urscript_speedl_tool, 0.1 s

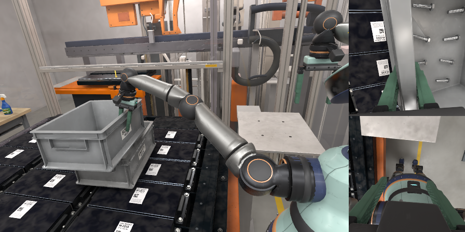R 429 264 656, 0 100 0, 97 0 -24, 80. L -249 402 831, -26 97 0, -95 -25 21, 23. Camera 524, -3 40 92, 100 7 0

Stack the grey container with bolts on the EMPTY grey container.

speedl(in_tool([0.000, 0.000, 0.000, 0.00, 0.00, 0.00]), a=5) # right
rq_move(0) # right
speedl(in_tool([-0.003, -0.005, -0.001, -0.14, 0.02, 0.00]), a=5) # left
rq_move(254) # left
